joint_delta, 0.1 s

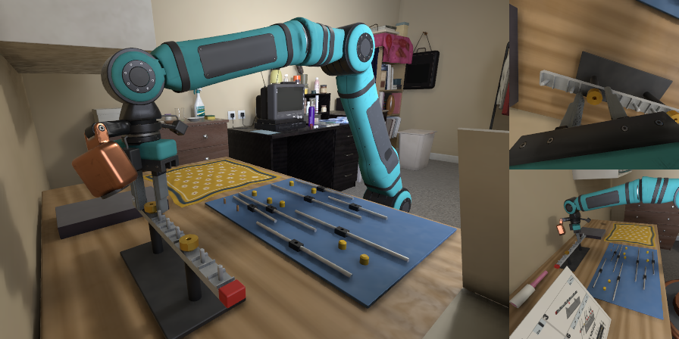R joints 17 25 77 0 78 -33, 867 -243 110, 0 0 -100, -29 96 0, 39. Base. Camera 1112 200 303, -75 -60 -27, -62 79 -3

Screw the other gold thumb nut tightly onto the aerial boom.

R500501499500501500497 B500500500
